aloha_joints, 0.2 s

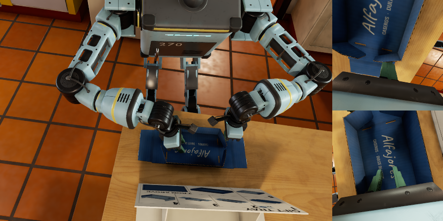R joints 106 30 -80 103 83 -70 -15, 505 -26 17, 4 43 -90, 100 -10 0, 30. L joints 113 37 -84 109 84 -92 -24, 479 143 27, 0 -1 -100, -99 10 0, 0. Torso joints 333. Base. Camera 982 -192 942, -56 11 -82, 6 99 9
[1.975, 0.641, -1.473, 1.907, 1.461, -1.611, -0.415, 0.00, 1.849, 0.529, -1.398, 1.792, 1.448, -1.220, -0.254, 0.27, 0.333, 0.000, 0.000, 0.000]

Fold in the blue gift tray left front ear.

[1.974, 0.602, -1.474, 1.869, 1.455, -1.611, -0.413, 0.00, 1.836, 0.523, -1.411, 1.779, 1.437, -1.214, -0.259, 0.27, 0.333, 0.000, 0.000, 0.000]
